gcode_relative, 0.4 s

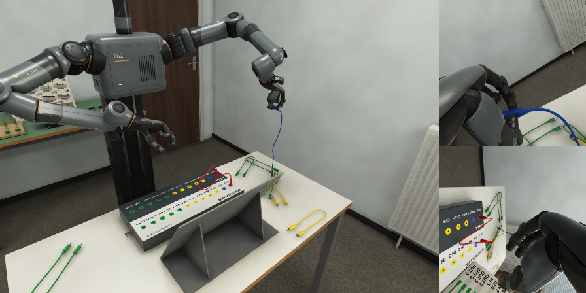R 379 -22 279, 70 25 -67, -34 94 0, 35, tips 16 21 124, 26 72 124, 6 72 124, -13 40 67. L 521 448 376, 0 0 -100, 13 -99 0, 1, tips 17 -33 107, 25 -56 108, 6 -45 65, -13 -42 58. Base. Camera 1216 -447 763, -68 57 -46, 63 77 2

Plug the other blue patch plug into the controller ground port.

T1 G91 G1 X0.1 Y0.1 Z33.3 A0.0 B0.0 C0.0 S34.9
T2 G91 G1 X0.2 Y0.1 Z33.5 A0.0 B0.0 C0.0 S0.0
